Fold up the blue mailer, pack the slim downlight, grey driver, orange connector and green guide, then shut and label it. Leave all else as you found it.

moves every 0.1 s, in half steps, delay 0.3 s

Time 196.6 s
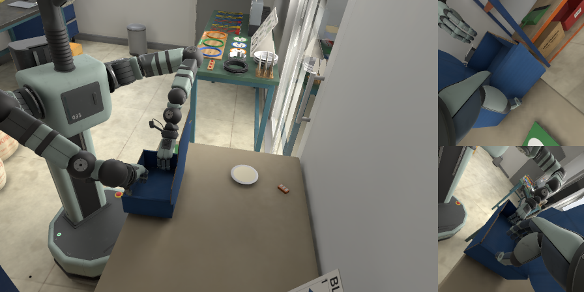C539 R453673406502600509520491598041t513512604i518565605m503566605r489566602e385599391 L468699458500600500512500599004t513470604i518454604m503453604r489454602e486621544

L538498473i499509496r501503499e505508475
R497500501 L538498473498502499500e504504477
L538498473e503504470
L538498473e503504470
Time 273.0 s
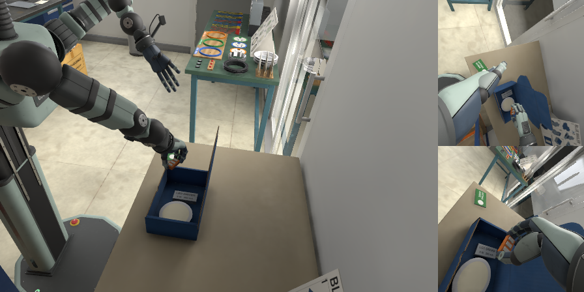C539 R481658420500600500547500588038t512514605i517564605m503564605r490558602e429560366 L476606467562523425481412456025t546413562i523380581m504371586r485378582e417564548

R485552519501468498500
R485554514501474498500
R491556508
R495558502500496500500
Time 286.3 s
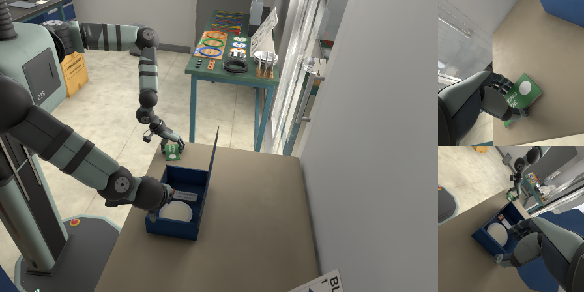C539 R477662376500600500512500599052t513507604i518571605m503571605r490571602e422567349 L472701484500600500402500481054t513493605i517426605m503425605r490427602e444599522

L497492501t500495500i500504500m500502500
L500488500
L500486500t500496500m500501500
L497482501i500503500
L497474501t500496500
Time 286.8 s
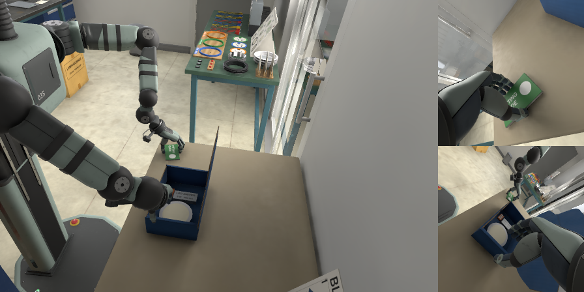C539 R477662376500600500512500599052t513507604i518571605m503571605r490571602e422567349 L472700484500600500402500481054t513493605i517426605m503426605r490428602e444599522

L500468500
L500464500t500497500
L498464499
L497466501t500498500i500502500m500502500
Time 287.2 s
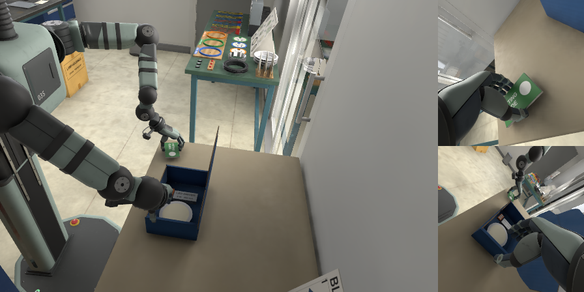C539 R477662377500600500512500599052t513507604i518571605m503571605r490571602e422567349 L472696484500600500402500481055t513493605i517426605m503426605r490428602e444595523

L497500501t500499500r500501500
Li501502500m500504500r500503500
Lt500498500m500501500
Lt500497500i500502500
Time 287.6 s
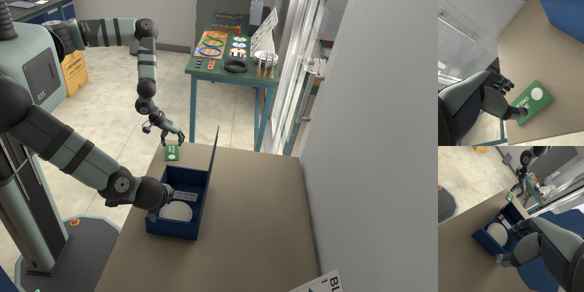C539 R477662376500600500512500599052t513507604i518571605m503571605r490571602e422567349 L472689484500600500402500481049t513490605i517430605m503427605r490428602e444591524

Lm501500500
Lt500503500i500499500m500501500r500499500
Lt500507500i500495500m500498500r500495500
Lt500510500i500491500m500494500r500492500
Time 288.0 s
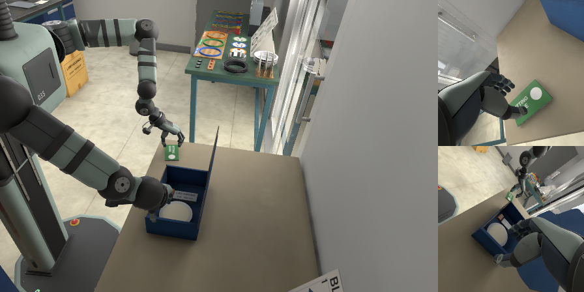C539 R477662377500600500512500599052t513507604i518571605m503571605r490571602e422567349 L472691484500600500402500481045t513488605i518432605m503429605r490431602e444592523

Lt500511500i500490500m500490500r500490500
Lt500511500i500489500m500489500r500489500
Lt500509500i500492500m500491500r500492500
Lr500495500
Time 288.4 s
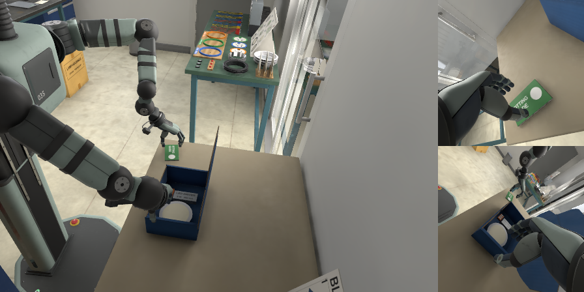C539 R477662376500600500512500599052t513507604i518571605m503571605r490571602e422567349 L472691484500600500402500481060t513497605i518424606m504424605r490423602e444592523

hold
hold
hold
hold
L497488501
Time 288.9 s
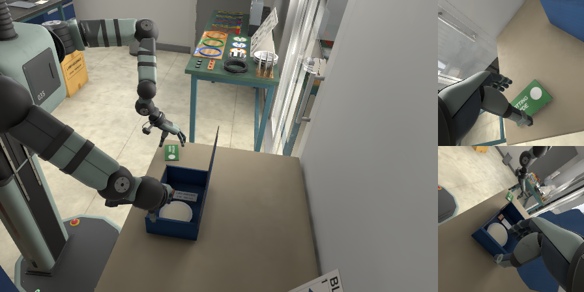C539 R477662376500600500512500599052t513507604i518571605m503571605r490571602e422567349 L472691484500600500402500481078t513506605i518416606m503415605r489415602e444592523

L499474502
L500464500
L498462499
L496472500
L497488501
hold
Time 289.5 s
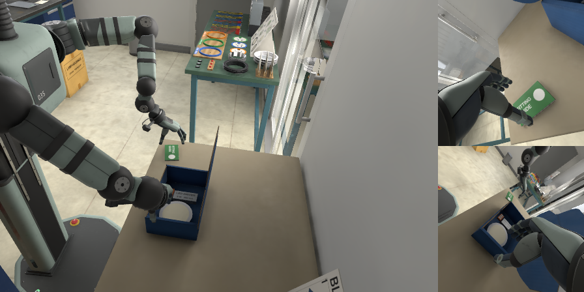C539 R477662377500600500512500599052t513507604i518571605m503571605r490571602e422567349 L472686484500600500402500481078t513506605i518416606m503415605r489415602e443588524

hold
hold
hold
hold
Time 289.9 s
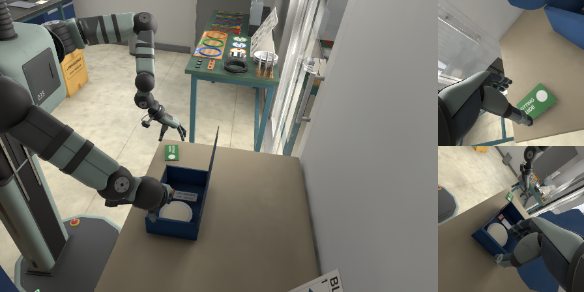C539 R477662376500600500512500599052t513507604i518571605m503571605r490571602e422567349 L472684484500600500402500481078t513506605i518416606m503415605r489415602e443587524

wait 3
Lt500501500i500499500r500503500
Lt500502499i501497499m501498500r500519498
Lt500504499i502496499m501496500r501545480
Lm502496500r502546460
Lm501497500r502528458
hold
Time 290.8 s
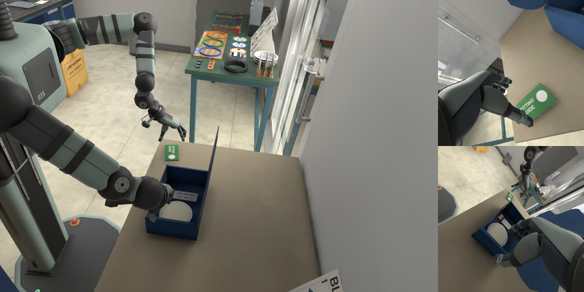C539 R477662376500600500512500599052t513507604i518571605m503571605r490571602e422567349 L472684484500600500402500481081t513508604i519413605m504413605r489439599e443587524

Lt500501500
Lr500500497
L499508502t500498501i500502501m500502500
L498532503499504497500t500494501i500506501m500506500
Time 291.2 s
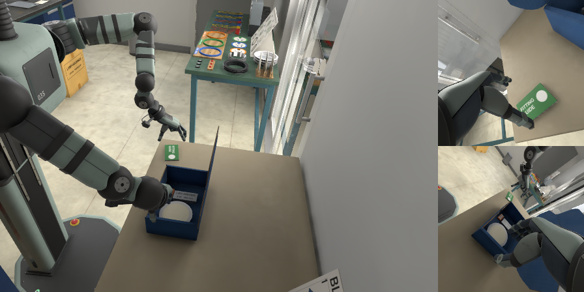C539 R477662376500600500512500599052t513507604i518571605m503571605r490571602e422567349 L472684484500600500402500481081t513510603i520411604m505411605r491467557e443587524

L497554505499508497500i500505501m500509500
L497560505501508498500t500495500i500505500m500504500
L498554503t500495500i500504500m500505500e502544501
L497544501t500497501i500501500m500501500r500500499
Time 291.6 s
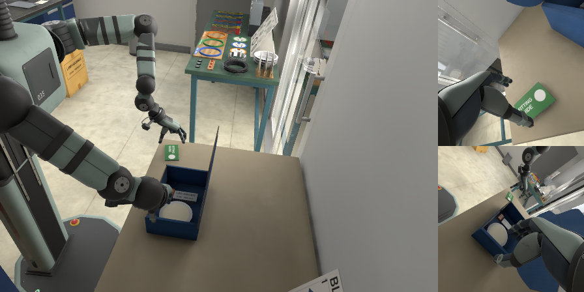C539 R477662376500600500512500599052t513507604i518571605m503571605r490571602e422567349 L472688484501600500401501483078t513506604i520416606m505415605r491466556e443588524

L497532501498500499500t500499500m500500499
L498520499t500499500m500500499
L496514500t500495500i500503500m500503500
Lt500490501i500505501m500505501r500500498
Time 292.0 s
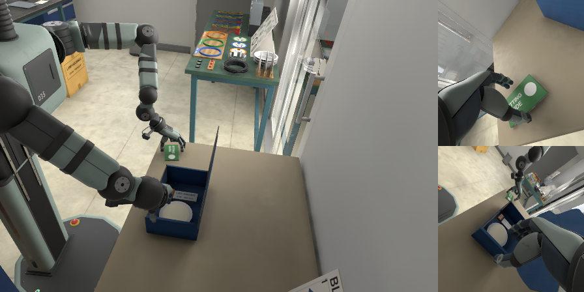C539 R477662377500600500512500599052t513507604i518571605m503571605r490571602e422568349 L472700485501600500401501486070t513501605i520419606m505419605r491466555e444598524

Lt501488501i500505501m500505501
Li500504500m500505500r500500497
hold
Lt501492500r500500498
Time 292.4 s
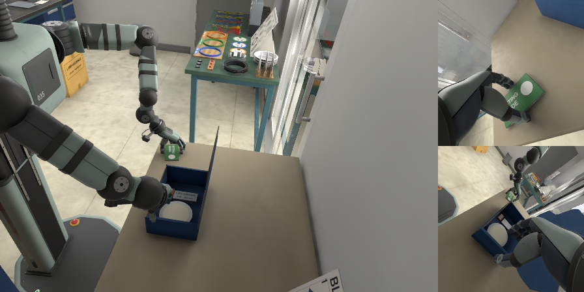C539 R476662376500600500512500599052t513507604i518571605m503571605r490571602e422568349 L472701484501600500401501486066t512500605i520422606m505420605r491466554e444599524

Lt501495500m500501500r500500498
Lt501491500i500501500m500502500r500500498
Lt501488500i500503500m500504500r500500498
L498504503t501487500i500504500m500505500r500499498
Lt501487500i500504500
Lt501487500i500505500m500504500r500499498
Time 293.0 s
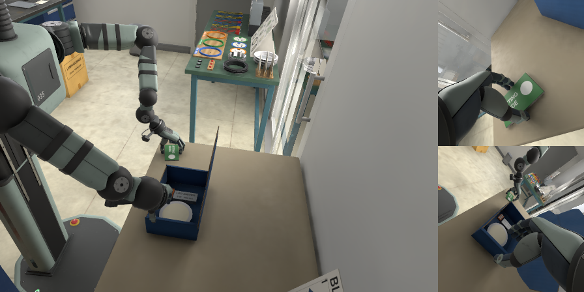C539 R477662376500600500512500599052t513507604i518571605m503571605r490571602e422568349 L472701484501600500401501486061t512498605i519425606m505424605r491466550e444599524

Lm500504500
Lm500504500r500499499
Lt501487499
Lr500499499
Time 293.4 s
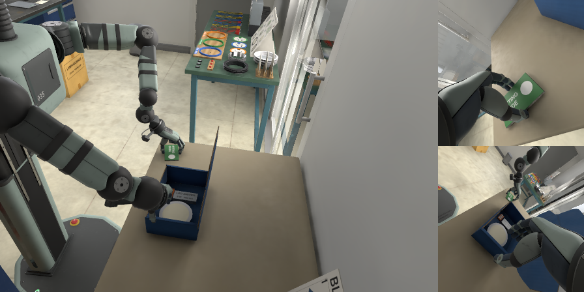C539 R477662376500600500512500599052t513507604i518571605m503571605r490571602e422568349 L472701484501600500401501486055t512495605i520427606m505427605r491465548e444599524

hold
Lt501486499i500505499m500505499
hold
hold
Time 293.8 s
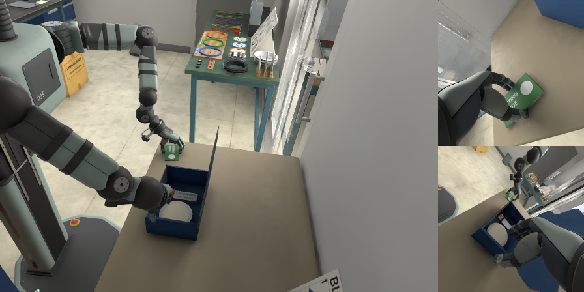C539 R477662376500600500512500599052t513507604i518571605m503571605r490571602e422568349 L472701484501600500401501486054t512494604i520428606m505428605r491464547e444599524

L501502503
L501498503t501489500i500503501m500504500
L499490502t500491500m500503500r500500501
L499484502t500492500i500502500m500503500
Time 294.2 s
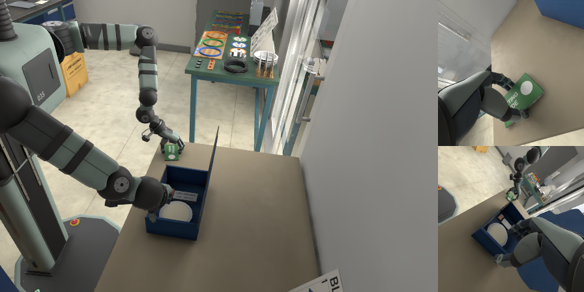C539 R477662376500600500512500599052t513507604i518571605m503571605r490571602e422568349 L472701484501600500401501486054t512495604i520428605m505428605r491464546e444599524

L497480501t500494500m500503500r500500502
L497480501r500501502
L497486501t500495500m500503500r500501502
Lr500501502
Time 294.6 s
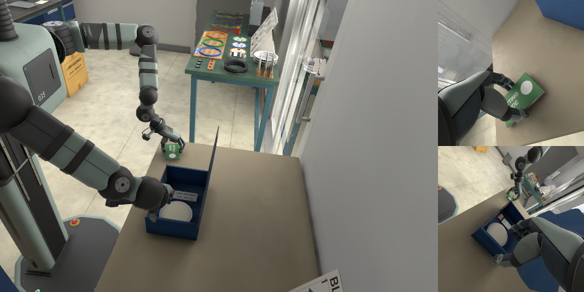C539 R477662377500600500512500599052t513507604i518571605m503571605r490571602e422568349 L473699485501600500401501486054t512494604i520427605m505428605r491464547e443597525

hold
hold
L504470489r500500501
L511444476
L514432467
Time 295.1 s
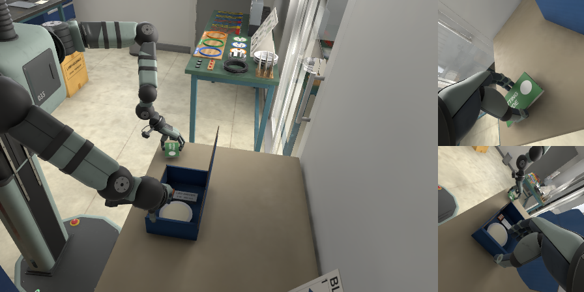C539 R477662376500600500512500599052t513507604i518571605m503571605r490571602e422568349 L472697485501600500401501486054t512494605i520427605m505427605r491465550e443596525

L511438460t500495500
L513444445500506500500
L514454430500512500500e511480456
L513468416500518500500
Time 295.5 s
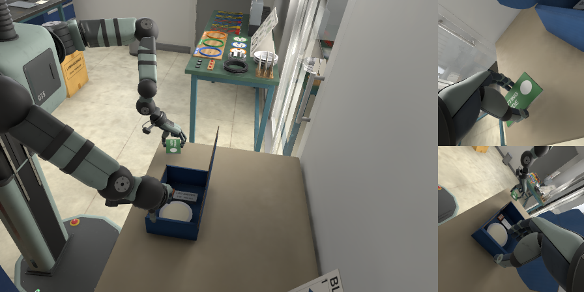C539 R477662377500600500512500599052t513507604i518571605m503571605r490571602e422568349 L475688481501600500401501486054t512494605i520427605m505427605r491465551e444590522

L512482406500520500500
L512488399500522500500
L513490397500522500500
L512492399500522500500
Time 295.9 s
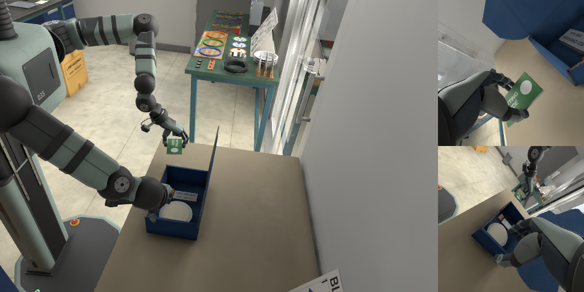C539 R477662376500600500512500599052t513507604i518571605m503571605r490571602e423567349 L478678464501600500400501495054t512494605i520427605m505427605r491465551e447585509

L512492399500522500500e503514435
L512492401498522499500
L513492399498522499500
L512492399498522499500
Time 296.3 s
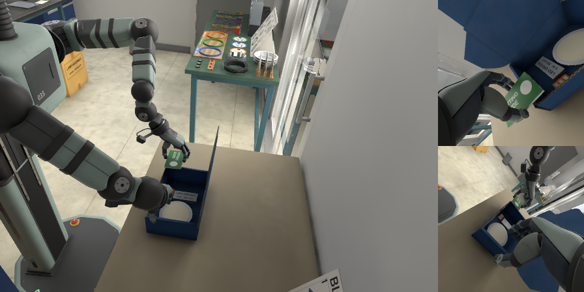C539 R477662376500600500512500599052t513507604i518571605m503571605r490571602e422567349 L481677442501600500401501511054t512494605i520427605m505427605r491465551e448585494

L511492400500522500500
L511496400500522500500
L508502408498522499500
L504524436498516499500
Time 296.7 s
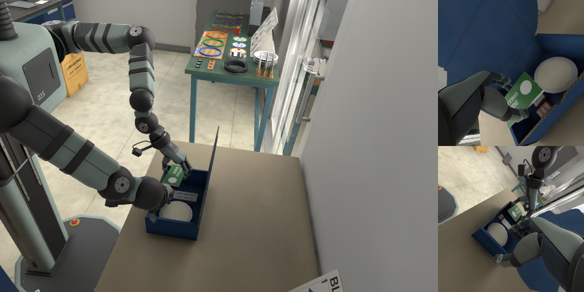C539 R477662376500600500512500599052t513507604i518571605m503571605r490571602e422567349 L484675421500600500404501527054t512494605i520427605m505427605r491465551e446588480

L503544470
L502560492
L500562500
L498554503
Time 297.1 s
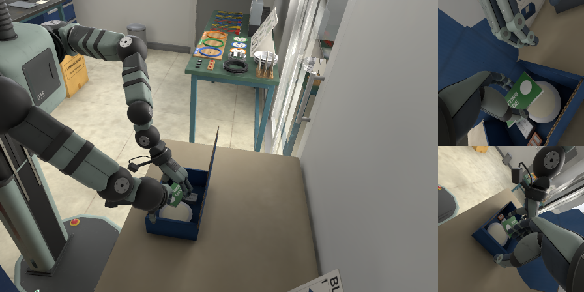C539 R477662376500600500512500599052t513507604i518571605m503571605r490571602e422567349 L485677404500600500408500539054t512494605i520427605m505427605r491465551e443591470

L496544502
L498530503
L496520502e497528498
L499516502
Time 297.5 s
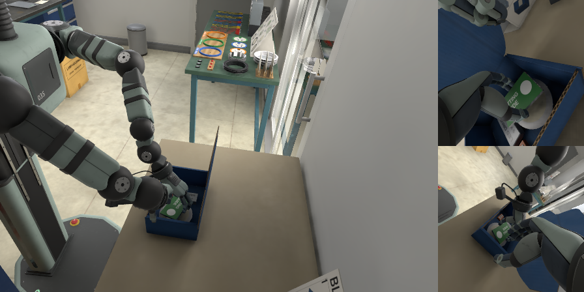C539 R477662376500600500512500599052t513507604i518571605m503571605r490571602e422567349 L486690403500600500408500539054t512494605i520427605m505428605r491465551e442601466

L498516503
L498508503
hold
L496502502
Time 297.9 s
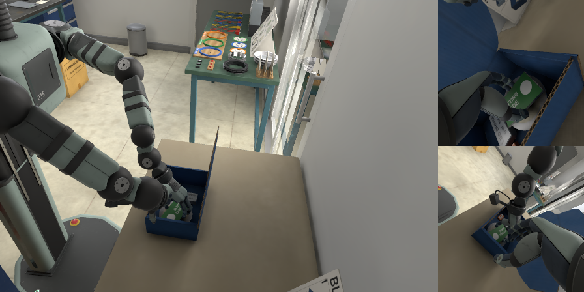C539 R477662376500600500512500599052t513507604i518571605m503571605r490571602e422567349 L486695403500600499408501539054t512494605i520427605m505428605r491465551e441606466

hold
hold
L496500502t500496500i500501500m500502500
Lt500499500m500501500
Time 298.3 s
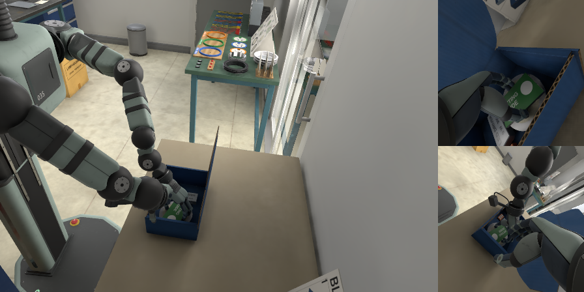C539 R477662376500600500512500599052t513507604i518571605m503571605r490571602e422567349 L486696403501600499408501539055t512495604i520427605m505427605r491465551e441607465

Lt500501500i500499500m500499500
L498498503
L496486502t500501500i500499500m500499500
L498470503t500501500i500499500m500498500
L497450510t500503500i500496500m500496500r500500501
L497436517t500498500i500503500m500502500r500501505
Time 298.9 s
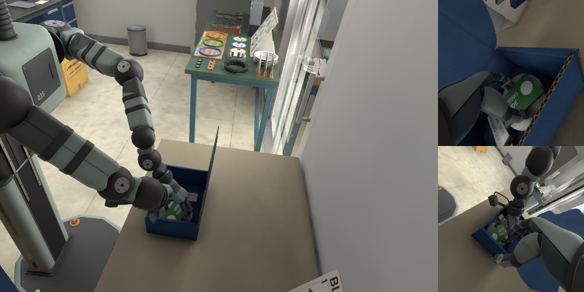C539 R477662376500600500512500599052t513507604i518571605m503571605r490571602e423567349 L486696403501600500408501539057t512496604i520426605m505427605r491465551e441607466

L498428529500504500500t500495500i500506500m500505500
L498430536500508500500i500506500m500505500
L501448535500520500500t500495500i500504500m500505500
L501472531500532500500t500498500i500501500m500501500
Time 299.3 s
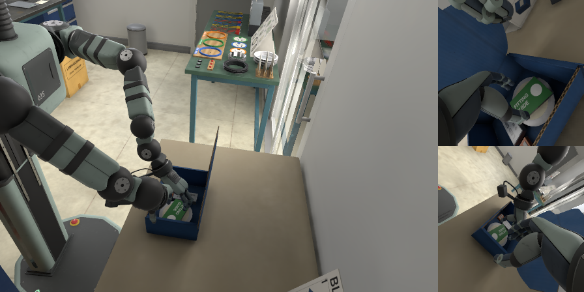C539 R477662376500600500512500599052t513507604i518571605m503571605r490571602e422567349 L486686405501600499408501539058t512496604i520426605m505426605r491466554e443599469

L501484531500538500500t500494500i500504500m500503500r500500498
L501488531500540500500t500498500i500501500r500500499
L501490531500540500500t500497500i500502500
L500490532500540500500t500501500i500499500r500500501e507498545
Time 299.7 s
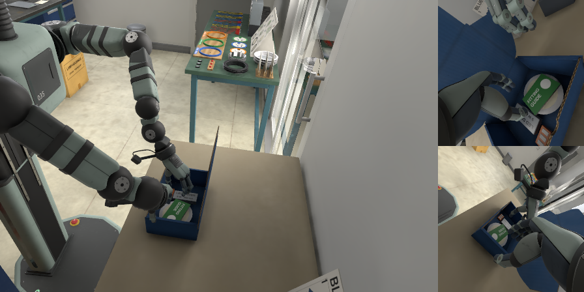C539 R477662376500600500512500599052t513507604i518571605m503571605r490571602e422567349 L487676412501600499418501557046t512490604i520432605m505431605r491466555e447587482

L502490533502540501500
L502490533499540502500t500501500
L502492533499540502500
R498500503t500503500i500498500m500498500r500498500 L502494533500540500500
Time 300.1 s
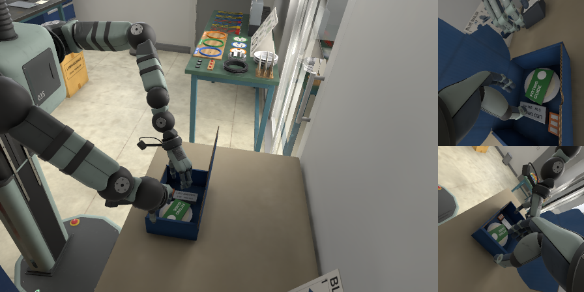C539 R477662376500600500512500599052t513507604i518571605m503571605r490571602e422567349 L487675418501600500435501576043t512489604i520433605m505433605r491466555e447585489

R506514513t500506500i500495500m500495500r500495500 L504494534500540500500
R515528522m500495500 L503496536500540500500
R517536526t500503500i500499500m500499500 L503500543500538500500
R517538526t500507500i500497500m500498500 L505502549500538500500
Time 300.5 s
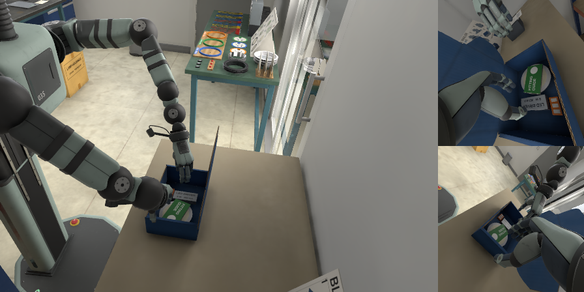C539 R477662377500600500512500599049t513509604i518570605m503570605r490570602e422567349 L488673424500600500460500592044t512489604i520432605m505433605r491466556e448584496

R516538525t500499500i500499500m500499500 L504504553500540500500
R512540523t500504500i500496500m500497500 L502508549502540501500
R509546517t500498500i500499500m500499500 L501520542502532501500
R504552509t500501500i500498500m500498500r500498500 L501534531499522502500t500498500i500502500m500502500
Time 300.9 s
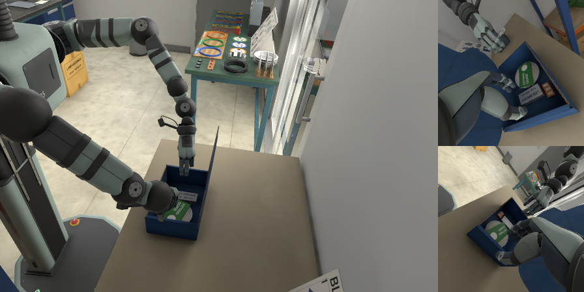C539 R482671382500600500512500599039t513515604i518566605m503566605r490566602e429575352 L489674434500600500491500600044t512489604i520432605m505433605r491466556e448584501

R502552505t500503500i500496500m500496500r500495500 L498548515499512502500t500495500i500505500m500505500
R498548503t500504500i500495500m500495500 L497556505m500505500
R497536501t500504500i500495500m500495500r500495500 L497546501t500495500i500505500m500505500
R497520501t500504500i500495500m500495500r500495500 L496528502t500496500i500505500m500505500
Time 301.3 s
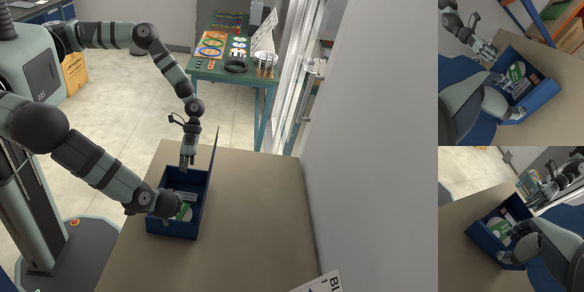C539 R483680384500600500512500599037t513515604i518564605m503564605r490565602e432582354 L490679441499600500508500600042t512488604i520433605m505434605r491466556e448588501

R497506501t500504500i500495500m500495500r500495500 L496510502t500496500i500505500m500505500
R496500502t500504500i500495500m500495500r500495500 Lt500496500i500505500m500505500
Rt500504500i500494500m500495500r500495500 Lt500496500i500505500m500505500
Rt500504500i500494500m500495500r500495500 Lt500496500i500505500m500505500
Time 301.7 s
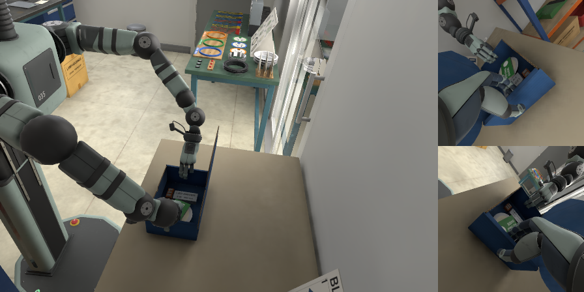C539 R483687384500600500512500599026t513520604i518557605m503558605r490559602e433589355 L490687441499600500509500600030t513483605i520440605m505440605r491466556e449596499

Rt500504500i500494500m500495500r500495500 Lt500495500i500505500m500505500
Rt500504500m500495500r500495500 Lt500495500i500505500m500505500
Rt500505500i500499500 Lt500495500i500505500m500505500
Rt500505500m500499500 Lt500495500i500504500
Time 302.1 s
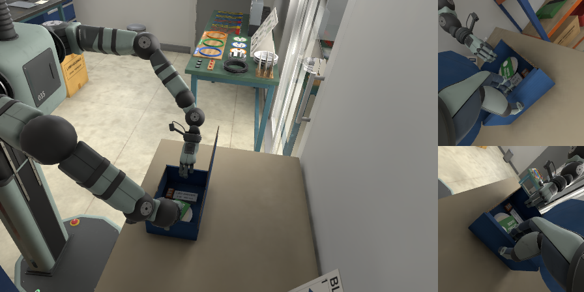C539 R483687384500600500512500599015t513524605i518551606m503552605r490553602e433589355 L490687441499600500509500600020t513478605i520446605m505446605r491466556e449596499

Rt500502499i500496499m500498499r500496500 L497498501t500495500
Rt500505498i500493498m500497498r500493500 Lt500497499m500502499 B500501500
Rr500498499 Lt500494498i499503499m500503498r500500498 B501508500
Rt500507498m500497499r500498499 Lt500494498m500504498 B502521500
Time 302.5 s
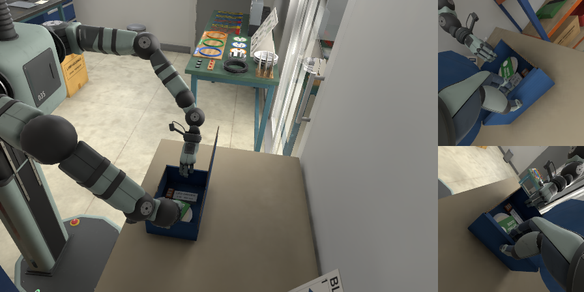C539 R483687385500600500512500599009t513528605i518549606m503549606r490549602e433589355 L490687441499600500509500600009t513473605i520451605m505451605r491466556e449596499

Rr500498499 Lt500494498i499505498m500505498r500500497 B502536500
Rr500499500 L499498513498500499500 B503549500
Rm500499500 Li499504499r500500498 B504557500
R498498508 Lm499505498r500500498 B504561500
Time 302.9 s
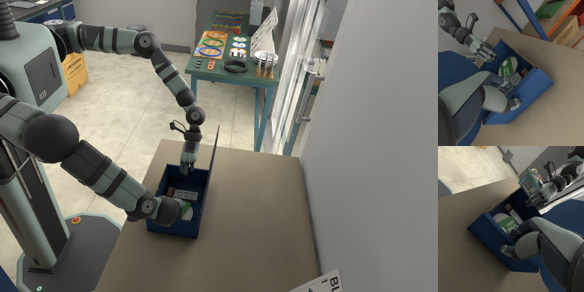C539 R484687388500600501512499599007t513528604i518546605m503547605r490547602e434589359 L491687445499600501509499600007t513471604i520452605m506451605r491466554e449596502

Lr500500498 B504559500
B504553499
L496498495r500499498 B503542500
B502528500
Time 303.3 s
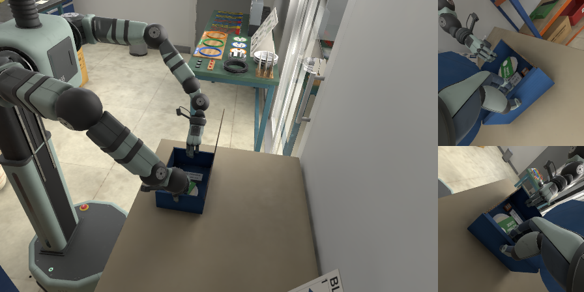C539 R487687414500600500512500599007t513528604i518546605m503547605r489547603e437589381 L494687471500600499509501600006t512471604i520452605m505452605r491466551e452596525

B501513500
Rt501508498r500498499
hold
hold
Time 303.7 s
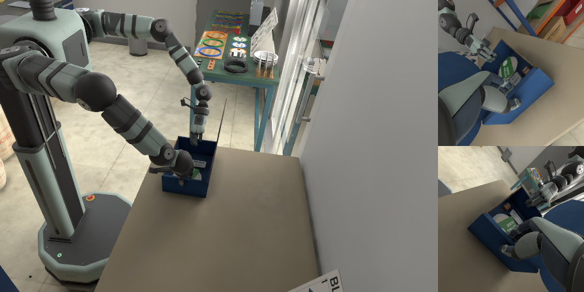C539 R489687430500600500512500599007t513528604i518547605m503547605r489547603e439589400 L496687487500600499509501600006t512471604i519452605m505452605r491465549e454596544

hold
hold
R507498504 L507498504
R516498500t501509497i499495498m501498499r501497499 L516498500t502489497i499506498m500507497r500499499
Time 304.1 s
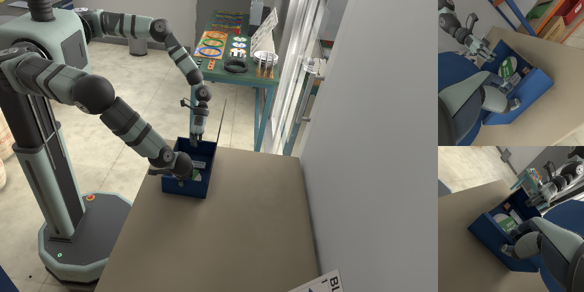C539 R489687428500600501512499599006t513529604i518547605m503547605r489547603e439589400 L495687485500600500510500600006t512471604i519453605m505452605r491465549e454596543

R523498497i499494498 L520498497t503483493i499509496m499510495
R520498497t501510497m500497499 L523498497t503482493
R522498498t501511497i500493498 L522498498r500500499
R519498499t501509497i500494498r500498499 L519498499t501487496i498506498m500507497
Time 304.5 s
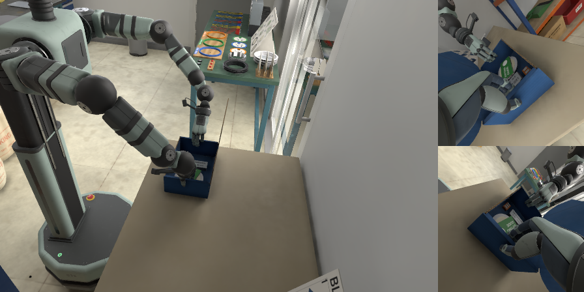C539 R491687429500600500512500599006t513529604i518547605m503547605r490547602e439590400 L498687485500600500510500600005t513471604i519453605m505453605r491465548e454597542

R512496500t500503499i500498499m500499499r500499500 L511496501t500496499i499502500m500502499
R504492500t500499500i499501500m501501500r500501500 L503494502t501500500i500499500m501500500r500500501
R499478502 L496478502t500501500m500499500
R497460501t500499500i500501500m501501500r500501500 L496460502i500499500
